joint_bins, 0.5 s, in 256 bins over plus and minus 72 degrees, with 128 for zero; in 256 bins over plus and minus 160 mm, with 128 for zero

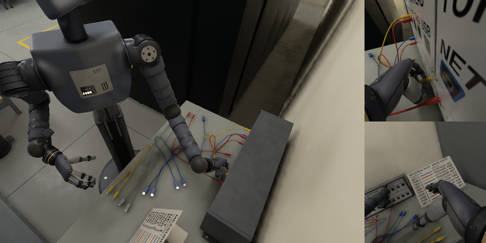R joints -43 7 9 138 74 -43 -2, 312 -116 243, 22 86 -46, 97 -14 20, 96, tips 15 -12 123, 21 106 124, 4 106 125, -13 107 122, -28 104 102. L joints 13 13 -6 79 -32 -92 134, 503 430 52, 41 26 -87, 53 -85 0, 0, tips 16 -37 106, 18 -57 109, 6 -46 62, -10 -43 56, -22 -42 51. Torso joints 881. Base. Camera 778 25 979, -56 30 -77, 44 90 3

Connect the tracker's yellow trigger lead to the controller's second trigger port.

127 128 128 129 129 128 127 255 128 128 128 128 128 128 128 128 128 128 128 128 128 128 128 123 128 129 135 127 124 127 13 123 149 141 123 106 143 128 128 128 128 128 128 128 128 128 128 128 128 128
